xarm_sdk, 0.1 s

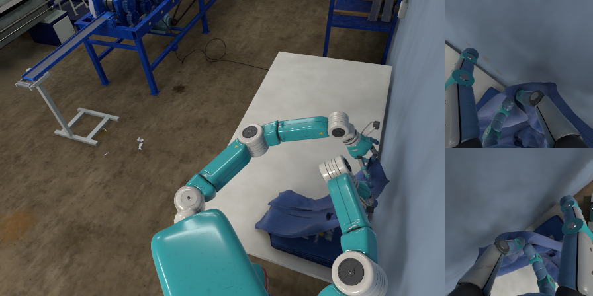R 531 5 497, 47 -28 -84, -52 68 -52, 1, tips 0 3 121, 76 0 122, 0 18 121, -75 0 122. L 691 159 472, 54 -38 -75, 44 -64 63, 0, tips 0 -2 121, 75 0 122, 0 -16 121, -75 0 122. Base. Camera -13 -364 1425, 20 65 -74, 91 -40 -11
right.set_servo_cartesian([530.5, 5.1, 497.2, -148.2, 10.1, -136.6])
right.set_gripper_position(5)
right.move_thumb(0.0, 3.4, 120.8)
right.move_index(75.7, 0.0, 122.0)
right.move_middle(0.0, 17.5, 121.3)
right.move_ring(-75.3, 0.0, 121.8)
left.set_servo_cartesian([691.1, 158.5, 472.4, 139.9, -10.6, 43.0])
left.set_gripper_position(0)
left.move_thumb(0.0, -2.4, 121.1)
left.move_index(75.0, 0.0, 121.7)
left.move_middle(0.0, -15.8, 120.9)
left.move_ring(-75.3, 0.0, 121.8)
base.move(0.0, 0.0, 0.0)

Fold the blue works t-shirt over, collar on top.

right.set_servo_cartesian([529.7, 5.2, 497.8, -148.2, 10.0, -136.6])
right.set_gripper_position(0)
right.move_thumb(0.0, 8.6, 117.6)
right.move_index(75.9, 0.0, 121.9)
right.move_middle(0.0, 9.2, 117.8)
right.move_ring(-75.3, 0.0, 121.7)
left.set_servo_cartesian([690.8, 158.3, 472.9, 139.8, -10.6, 43.0])
left.move_thumb(0.0, -11.9, 114.6)
left.move_index(75.4, 0.0, 121.8)
left.move_middle(0.0, -1.5, 113.2)
left.move_ring(-75.8, 0.0, 121.4)
